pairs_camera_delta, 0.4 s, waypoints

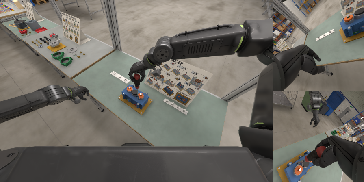R 4 -60 482, 1 56 83, -97 -20 15, 26, tips 12 20 104, 21 58 106, 4 58 105, -9 35 47, -18 35 43. L -323 38 587, 0 56 83, -17 82 -55, 10, tips 13 -24 105, 13 -56 106, 5 -37 62, -9 -34 55, -18 -33 50. Base. Head 0 56. Camera 1551, 0 -56 -83

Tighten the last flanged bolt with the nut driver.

R: position x=-28 y=-92 z=+53 rotation rx=+0.0 ry=-11.6 rz=-16.7 grip=-15 thumb thumb_x=+2 thumb_y=+21 thumb_z=-7 index index_x=-2 index_y=-12 index_z=-4 middle middle_x=+0 middle_y=-10 middle_z=-3 ring ring_x=+0 ring_y=+0 ring_z=+0 little little_x=+0 little_y=+0 little_z=+0 | L: position x=+0 y=-1 z=+1 rotation rx=-0.1 ry=+0.0 rz=+0.0 grip=-1 thumb thumb_x=+0 thumb_y=+0 thumb_z=+0 index index_x=+0 index_y=+0 index_z=+0 middle middle_x=+0 middle_y=+1 middle_z=-1 ring ring_x=+0 ring_y=+0 ring_z=+0 little little_x=+0 little_y=+0 little_z=+0 | base forward=+0 left=+0 turn_left=+0.0 | head pan=-0.2 tilt=+0.0
